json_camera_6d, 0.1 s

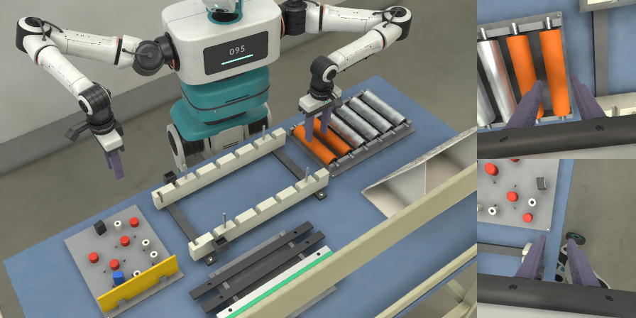R -348 29 1461, 2 68 74, -56 -60 57, 39. L 249 -81 1656, 3 67 74, -83 43 -36, 52. Base. Camera 1248, -2 -68 -74
{"right": {"position": [-0.348, 0.029, 1.461], "rotation": [-0.831, 0.423, -0.361, -0.555, -0.603, 0.573], "gripper": 0.039}, "left": {"position": [0.249, -0.081, 1.656], "rotation": [0.556, 0.603, -0.571, -0.830, 0.425, -0.360], "gripper": 0.052}, "base": [0.000, 0.000, 0.000]}

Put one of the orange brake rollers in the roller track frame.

{"right": {"position": [-0.348, 0.029, 1.462], "rotation": [-0.831, 0.423, -0.361, -0.556, -0.603, 0.572], "gripper": 0.039}, "left": {"position": [0.250, -0.062, 1.675], "rotation": [0.557, 0.603, -0.572, -0.830, 0.425, -0.361], "gripper": 0.052}, "base": [0.000, 0.000, 0.000]}
